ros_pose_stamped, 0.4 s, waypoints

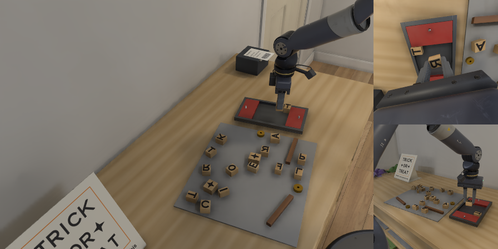R 590 -3 873, 0 1 -100, -52 86 1, 29. Camera 138 851 1553, 58 -52 -63, -71 -70 -7
pose: {position: {x: 0.5902, y: -0.0027, z: 0.8733}, orientation: {x: 0.267, y: -0.964, z: -0.003, w: 0.001}}
gripper: {position: 0.0286}

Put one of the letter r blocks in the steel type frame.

pose: {position: {x: 0.6121, y: -0.0472, z: 0.8619}, orientation: {x: 0.183, y: -0.983, z: -0.001, w: 0.002}}
gripper: {position: 0.0197}
